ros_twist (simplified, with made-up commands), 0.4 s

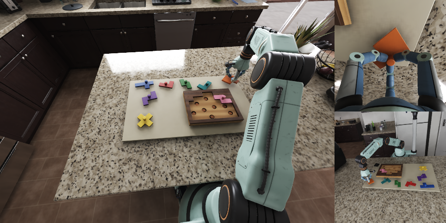R 578 -282 43, 0 0 -100, 91 -42 0, 12, tips 0 -14 132, 13 8 132, -10 6 131. Base. Camera 44 202 554, 54 -6 -84, -11 -99 0

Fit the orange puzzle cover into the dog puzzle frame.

twist: {linear: {x: -0.056, y: 0.084, z: 0.084}, angular: {x: 0.00, y: 0.00, z: -1.17}}
gripper: {position: 0.000}
thumb: {thumb_x: 0.000, thumb_y: 0.005, thumb_z: -0.004}
index: {index_x: -0.007, index_y: -0.004, index_z: -0.006}
middle: {middle_x: 0.007, middle_y: -0.004, middle_z: -0.005}
cmd_vel: {linear: {x: 0.000, y: 0.000}, angular: {z: 0.000}}
